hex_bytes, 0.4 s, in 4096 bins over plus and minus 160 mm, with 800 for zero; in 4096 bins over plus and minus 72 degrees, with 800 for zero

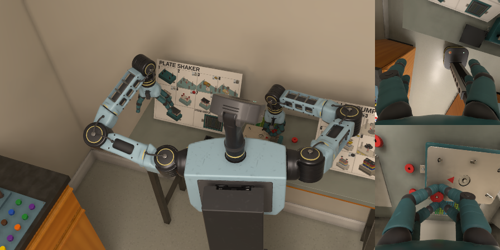R 190 1535 1281, 0 100 0, -96 0 28, 0, tips 19 -4 128, 19 8 131, -19 9 131, -19 -2 127. L -293 1294 1254, 0 100 0, 99 0 -12, 112, tips 19 66 131, 19 -66 131, -19 -66 131, -19 66 131. Base. Camera 1638, -9 75 66, 99 12 0

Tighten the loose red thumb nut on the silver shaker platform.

8097FC7FF801806316E718067CB8138008488208008498208007AB81F7FD8067FD800800800000800800800800800800800800800800800800800800800
